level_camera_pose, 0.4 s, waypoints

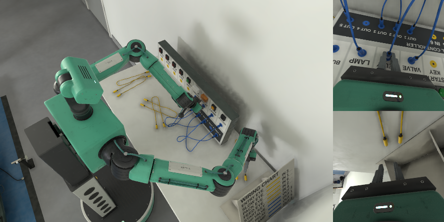R 419 1220 448, -9 77 -63, 99 0 -13, 30. L 213 1132 815, 54 77 34, -54 0 84, 13. Base. Camera 2127, 0 82 57, 100 0 0
R605805362491577437599500487030 L553783454554577534446500584013 B500500500

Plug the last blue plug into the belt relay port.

R605805362491577436599501487030 L555784455555576534446501584000
